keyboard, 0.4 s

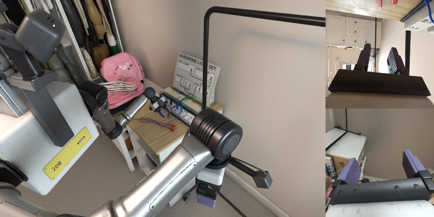R 68 441 245, 0 100 0, -40 0 -92, 94. L -69 798 931, 57 67 -47, 71 -12 70, 40. Base. Camera 937, -7 63 78, 99 12 0

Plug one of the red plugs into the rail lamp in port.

L> a3 f52 s4 k8 q6 l1
